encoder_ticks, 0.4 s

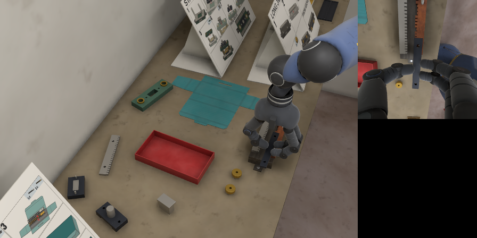R joints 154 32 -111 128 -68 51 -13, 481 -92 82, 0 -1 -100, -94 -33 0, 10, tips 0 -18 160, 15 14 161, -15 15 161. Torso joints 235. Base. Camera 86 670 987, 50 -52 -69, -73 -69 -1
3798,2410,790,3503,1271,2628,1895,10,0,-18,160,15,14,161,-15,15,161,235,0,0,2048

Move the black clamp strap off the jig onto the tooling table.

3773,2350,851,3498,1318,2631,2002,0,0,-10,155,15,8,158,-15,8,157,235,0,0,2048
